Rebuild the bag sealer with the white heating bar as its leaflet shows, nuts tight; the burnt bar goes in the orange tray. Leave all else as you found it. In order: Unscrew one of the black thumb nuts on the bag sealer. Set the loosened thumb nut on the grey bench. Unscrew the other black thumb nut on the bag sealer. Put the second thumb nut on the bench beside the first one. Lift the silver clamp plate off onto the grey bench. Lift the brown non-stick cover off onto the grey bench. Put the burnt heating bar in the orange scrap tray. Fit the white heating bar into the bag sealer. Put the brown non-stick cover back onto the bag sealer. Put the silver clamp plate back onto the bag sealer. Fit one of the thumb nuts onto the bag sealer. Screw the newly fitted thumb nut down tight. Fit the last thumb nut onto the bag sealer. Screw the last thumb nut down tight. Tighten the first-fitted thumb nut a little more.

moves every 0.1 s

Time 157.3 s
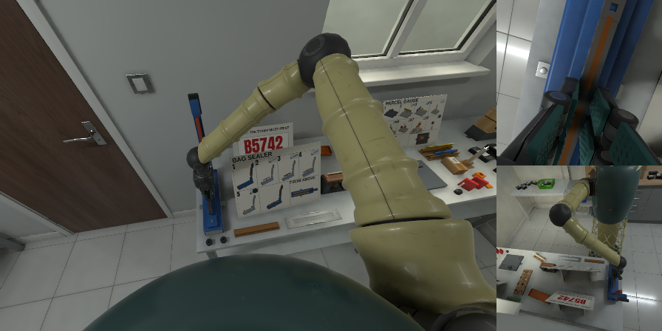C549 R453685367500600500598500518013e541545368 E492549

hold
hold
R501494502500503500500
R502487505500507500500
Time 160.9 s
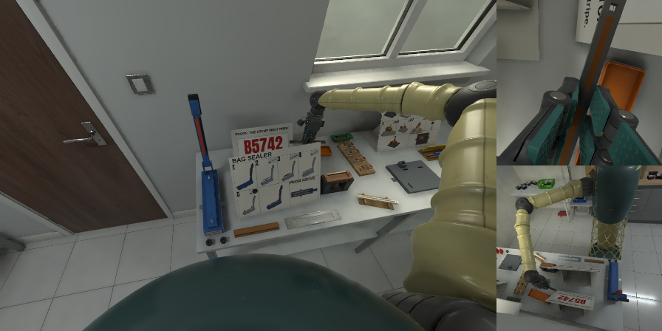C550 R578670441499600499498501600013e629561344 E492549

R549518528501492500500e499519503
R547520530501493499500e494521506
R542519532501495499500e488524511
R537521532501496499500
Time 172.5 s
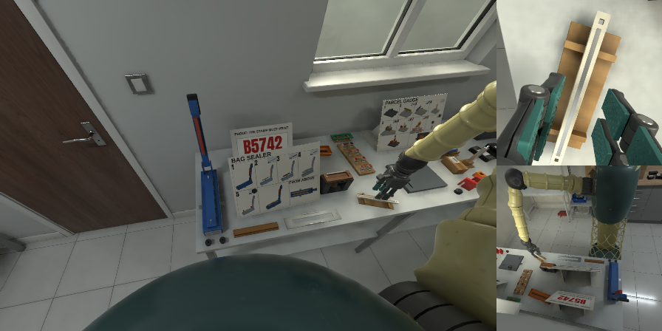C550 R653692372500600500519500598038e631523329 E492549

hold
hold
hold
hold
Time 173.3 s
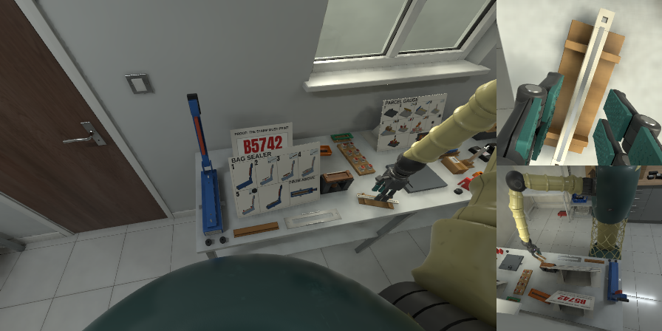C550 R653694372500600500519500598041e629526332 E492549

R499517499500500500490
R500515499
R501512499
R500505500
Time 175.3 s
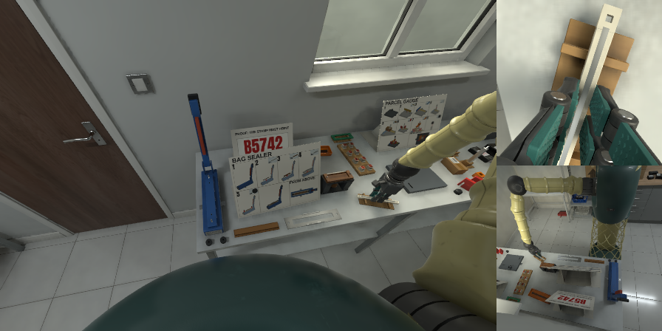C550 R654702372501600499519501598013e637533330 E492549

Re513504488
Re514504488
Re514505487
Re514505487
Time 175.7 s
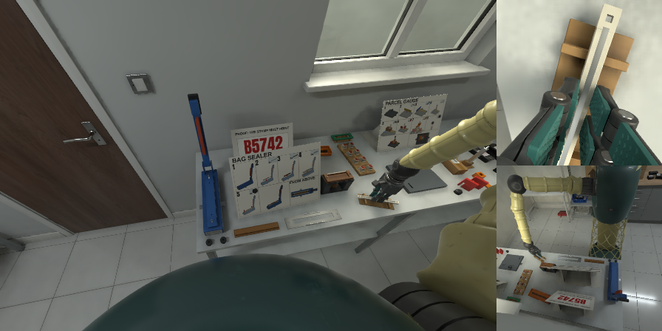C549 R654702372501600499519500598013e642534325 E492549

Re515506485
Re516507485
Re517508484
Re517509483
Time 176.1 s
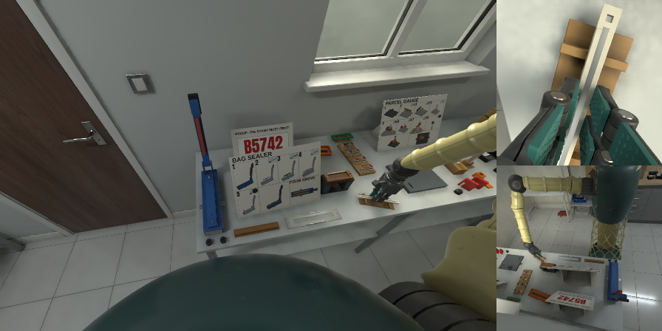C550 R654702372501600499519500598013e649537318 E492549

Re518511481
Re519512480
Re519513479
Re519515478
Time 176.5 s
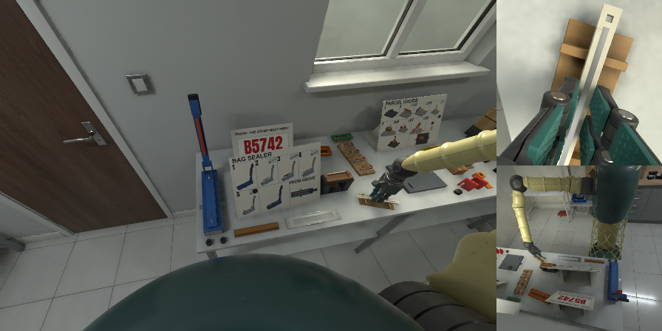C550 R654702372501600499519500598013e657542310 E492549

Re519517476
R499499500e518517477
R499491500e512506481
R497482500
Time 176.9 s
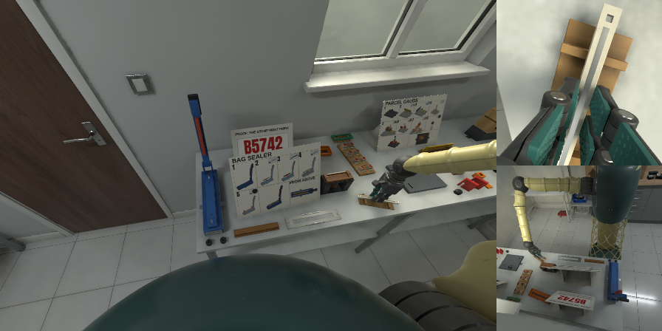C550 R654702372501600500519500598013e664547300 E492549

R492475499500501500500
R485472498
R473473496499502500500e494478499
R462475494499503500500e490478504
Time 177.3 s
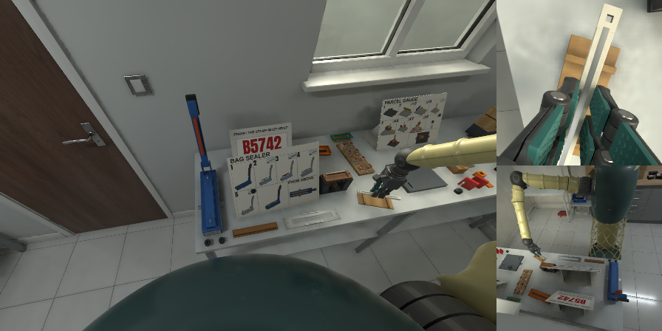C550 R648692371500600500521500598013e659537298 E492549

R450477492499504499500e484476512
R440480491500505499500e480476517
R436483489500505500500e479479520
R436485488499505500500e479483520
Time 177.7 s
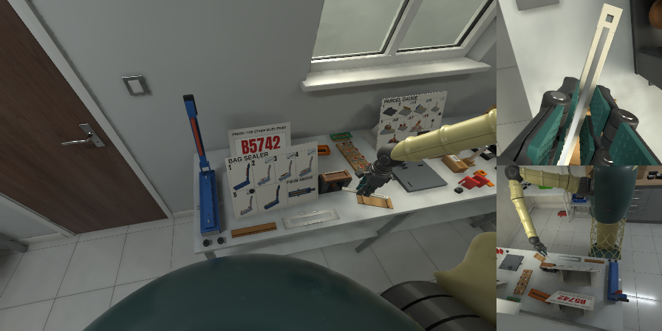C550 R620683367501600500528500596013e643522307 E492549

R437486488499505500500e478486519
R437487488500505501500e476487519
R439488488500506501500e476488518
R441488488500506501500e474488519
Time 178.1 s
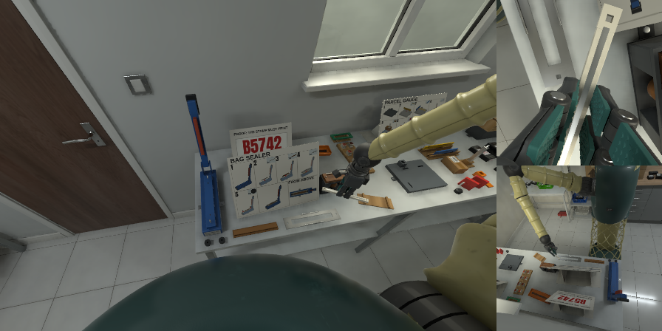C550 R597676362501600500536500593013e632511319 E492549

R443491488499505501500e470489520
R445493490499505502500e465490522
R445494491500505502500e463491523
R440491490500505501500e461491523
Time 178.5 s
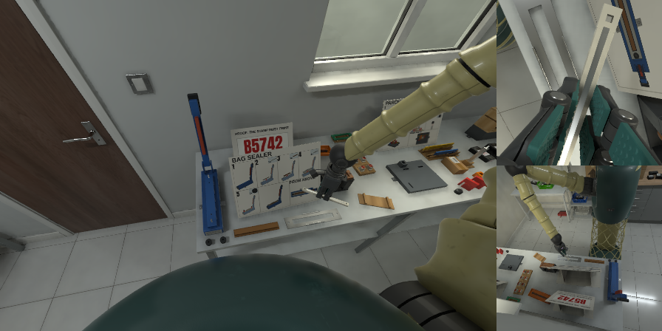C550 R576672358501600499542500591013e617505330 E492549

R436489489500505500500e458492522
R435489489500505500500e457493519
R437489489500505501500e457494517
R440491488499506501500e456495516
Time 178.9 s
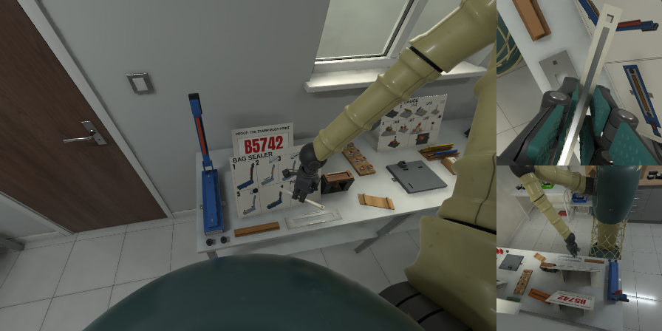C550 R547667353501600499550500587013e598502339 E492549

R440493489500506501500e455497516
R439493490500506501500
R436492491500507501500
R435493493500508501500e451500511
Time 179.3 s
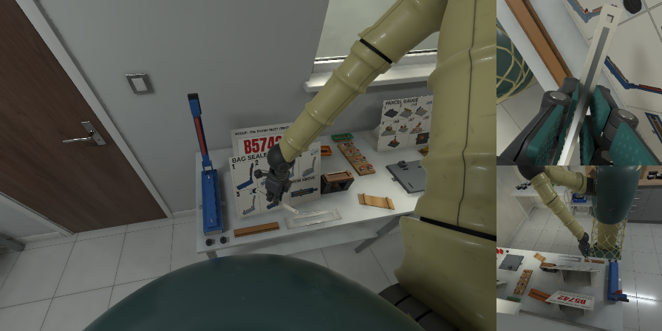C550 R519664348501600499558500581013e575500345 E492549

R437496497500509501500e454504511
R440499501499511501500e454507511
R442503505499512501500e457510510
R443505510500514501500e460514509
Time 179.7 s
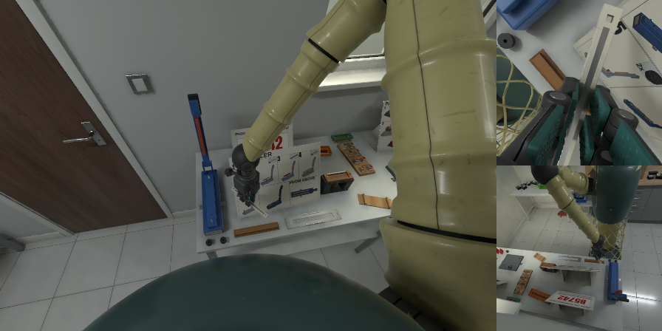C550 R493664348501600498570500571013e554503350 E492549

R446508515501516501500e462516509
R450509520501517501500
R452513523500519501500
R454516524500521501500e466523509
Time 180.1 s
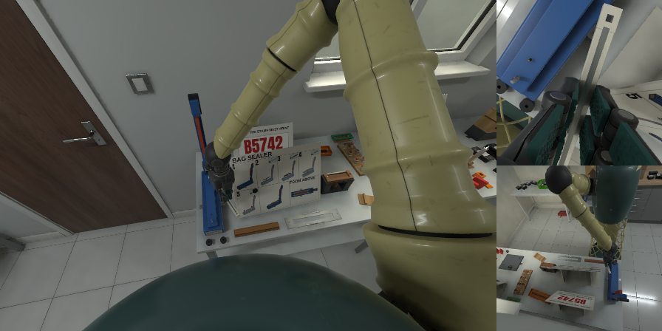C550 R471668356500600498586500550013e538510354 E492549

R459517525501520500500e469523508
R466516525501518500500e473522506
R474516522501515501500
R481516518501511501500
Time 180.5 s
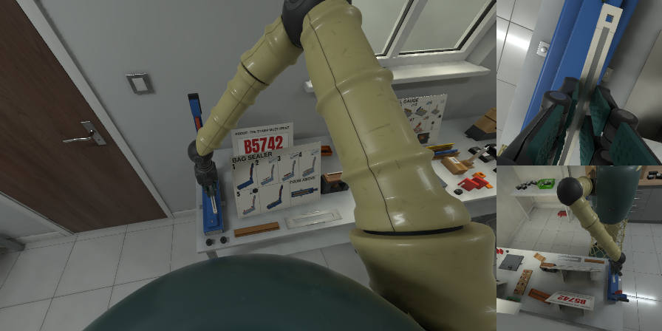C550 R456675365500600498597500525013e526520357 E492549

R488517512501507501500
R494519506
R499517503500501500500
R500513501
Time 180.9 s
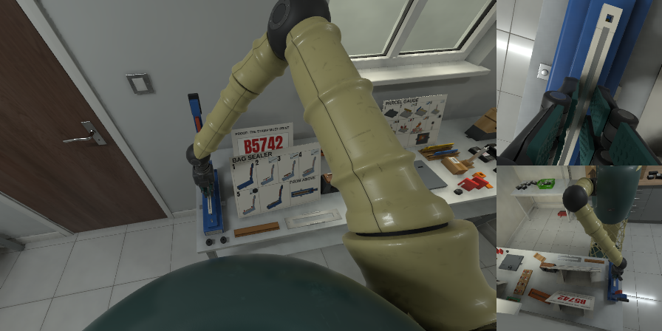C550 R452683369500600498598500519013e521527359 E492549

R500507500
hold
hold
hold
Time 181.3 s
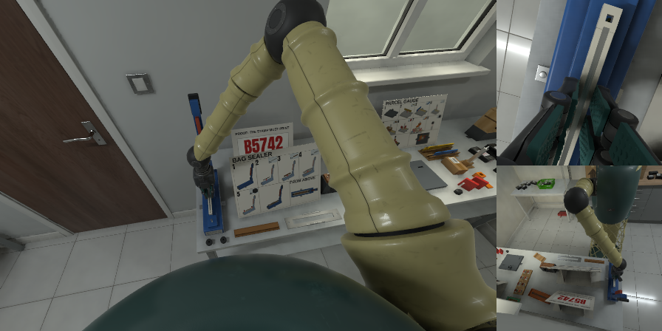C550 R452685369500600499598500519013e520528359 E492549

hold
R501500501
R503500501e504501502
Re504501502
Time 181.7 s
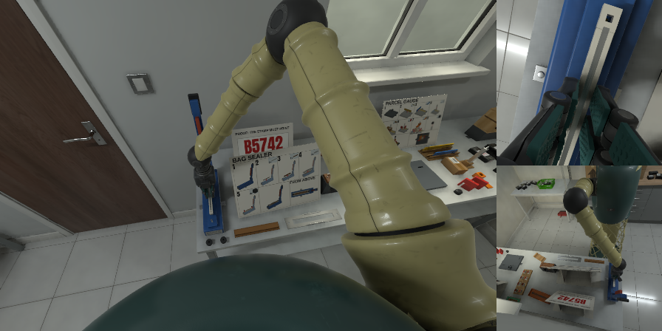C550 R453685369500600499598500519013e521529359 E492549

hold
hold
hold
hold
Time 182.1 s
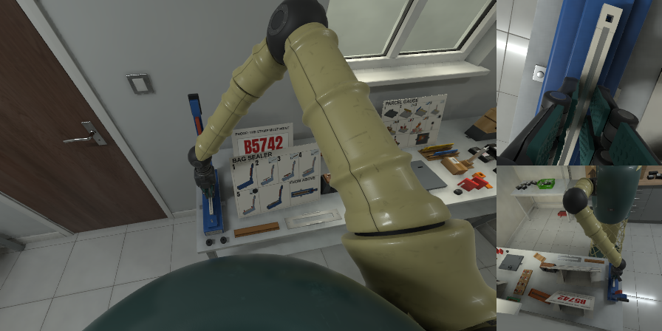C550 R453685369500600499598500519013e521529359 E492549

R499502500
R499504500501501500500
R499505500
R499504500
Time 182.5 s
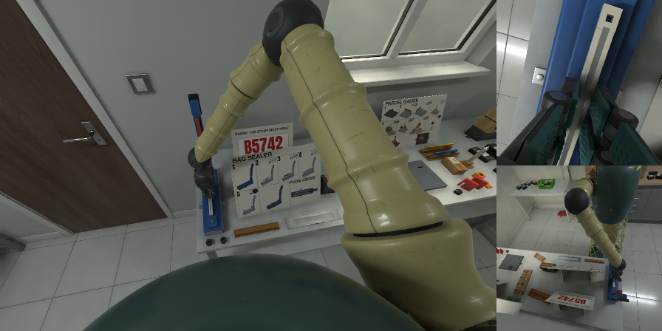C550 R453687369500600499598500518013e519529359 E492549

R500505500
R500506500
R500506500
R500504500
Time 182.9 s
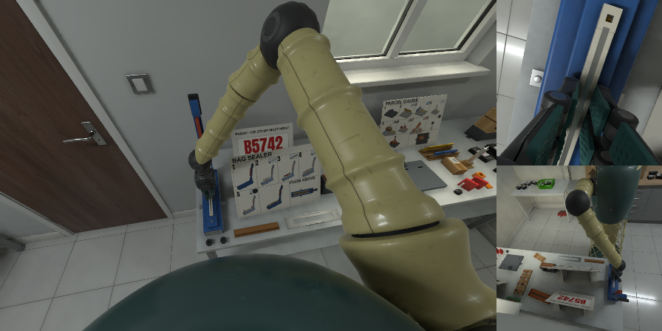C550 R453689369500600499598500518013e518531359 E492549

hold
hold
R500501500500500500517
hold
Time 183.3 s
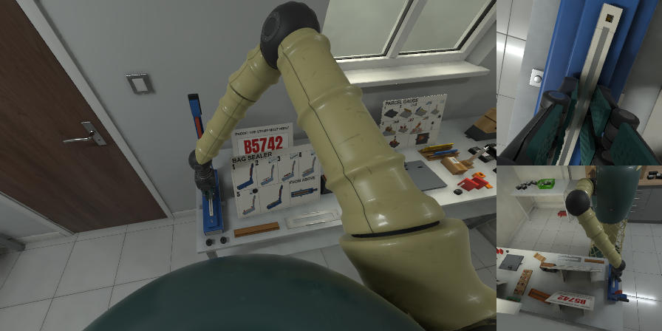C550 R453689369500600499598500518014e518531359 E492549

hold
hold
R499495500
R499487500e508493499
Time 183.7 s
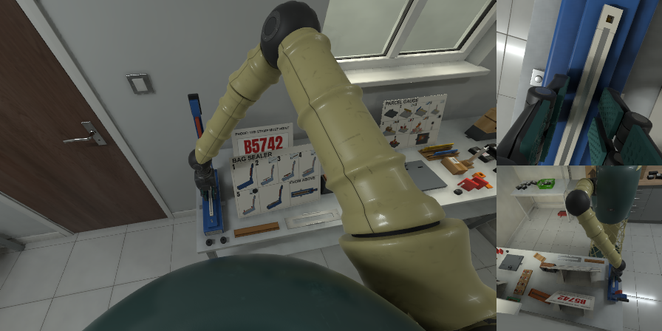C550 R452688369500600499598500518030e518531359 E492549

R502481498500497500500
R508481494500493500500
R515485487500486500504
R521490480500479500500
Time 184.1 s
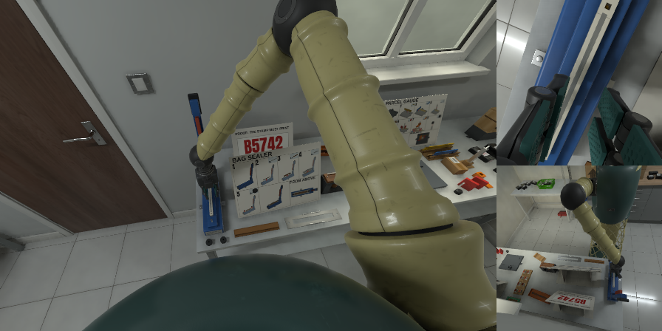C550 R457681365500600500594500533034e523524358 E492549

R527494474500473500500e520488500
R531497472500471500500
R534500472499470500503
R534502475499469500500e517493499
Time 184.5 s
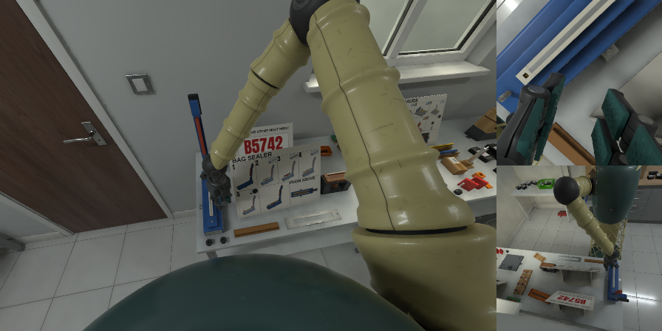C550 R469680355499600500575501566037e530519357 E492549

R534504476500469500503e514495499
R535508476500470499500e510497500
R535510478500470499500e507499500
R535511481500470500500e506500501
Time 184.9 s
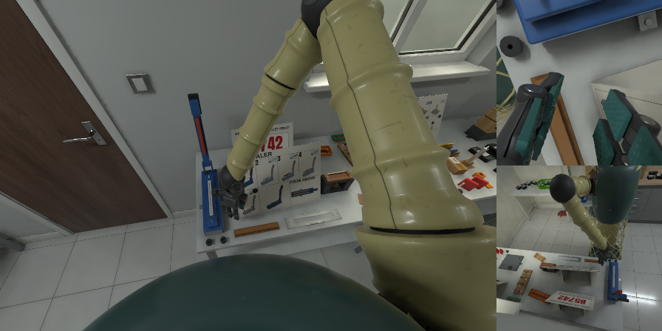C550 R486683344500600500531500595040e535517357 E492549

R535512484500471500503e506502502
R536513485500471499500e508506504
R533515486500474499500e510510506
R527516489500480500500e511514507
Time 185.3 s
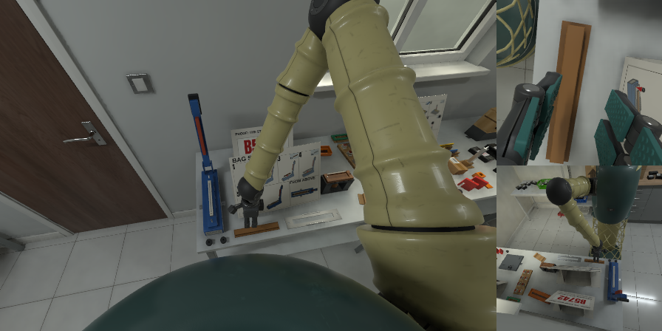C550 R501690338500600500491500600043e540520359 E492549

R518517492500486500500e509517508
R508517496
R502514498500498499500
R500507500
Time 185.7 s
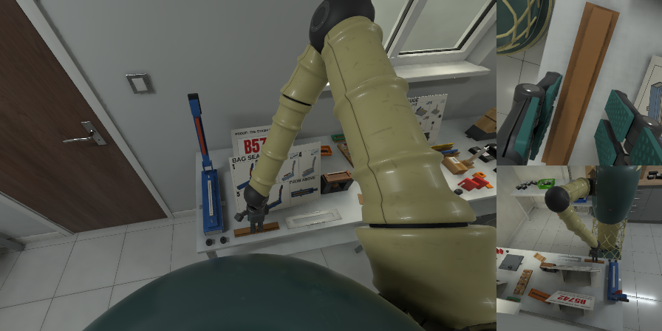C550 R504696336500600500481500598043e542527362 E492549

hold
hold
hold
R499508499500500500503
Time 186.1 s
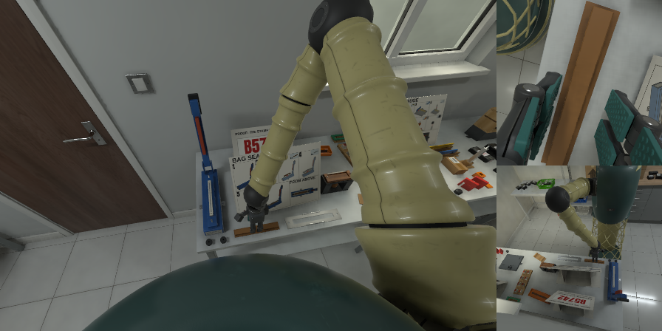C550 R504696336500600500481500598043e542527362 E492549

R499516498500500500494
R500518498
R501517499500500501490
R501514499
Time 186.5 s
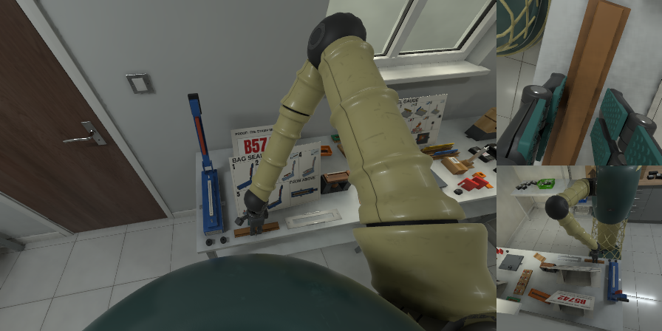C550 R504704335500600500481500598035e544536365 E492549

R500510499
R499505500
R499502500
hold
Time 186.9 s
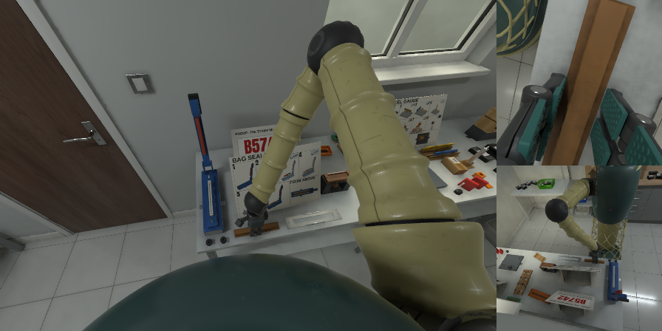C550 R504706336500600500481500598035e545540366 E492549

R500499499500500500479
hold
hold
hold
hold
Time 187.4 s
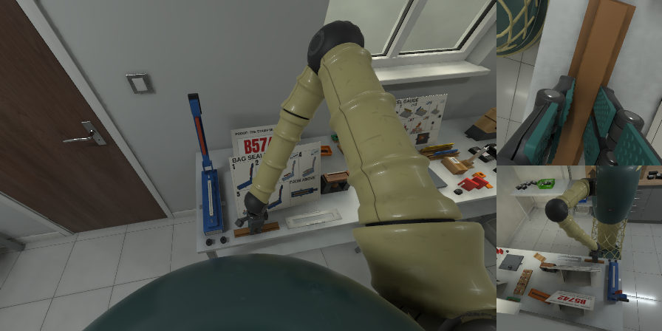C550 R504706335500600500481500598020e545540366 E492549

R500500500500500500492
hold
hold
R500490500
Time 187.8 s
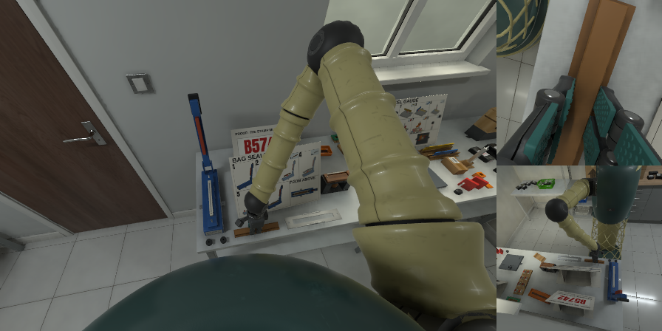C550 R504706335500600500481500598020e545539366 E492549

R499480501500501500500
R496471504500506500500
R492467508500512499500
R486466513500520499500
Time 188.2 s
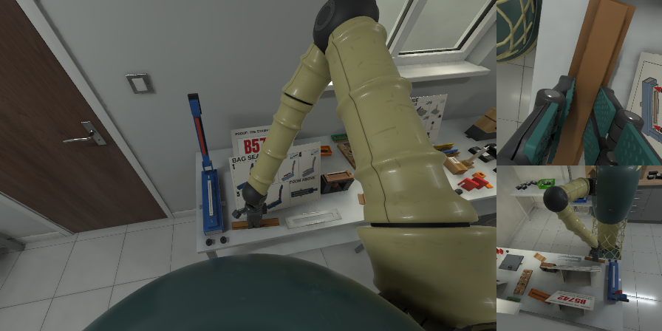C550 R502695337500600500490500600020e544527362 E492549

R480467516500526500500
R474472518500528500500
R469476519500529500500
R465480519500530500500
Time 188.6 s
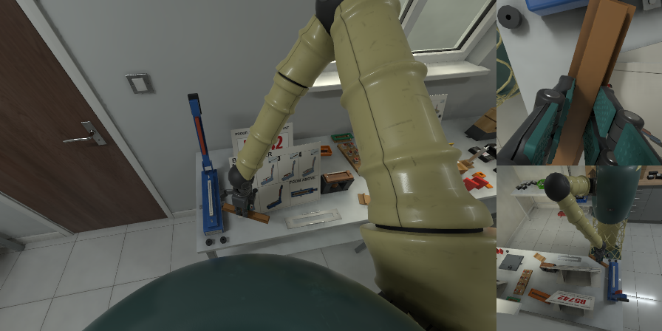C550 R490681346500600500537500593020e541516357 E492549

R464483520500529500500
R464487521500528501500
R463490523500529501500e490503501
R462493524500529500500e487507502
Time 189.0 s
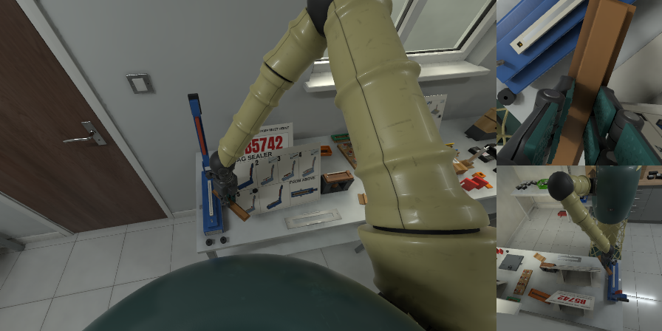C550 R474676356500600500573500568020e537515356 E492549

R462495525500529500500e482508501
R462499524501528501500e478509501
R462502524501527501500
R469506520501523500500
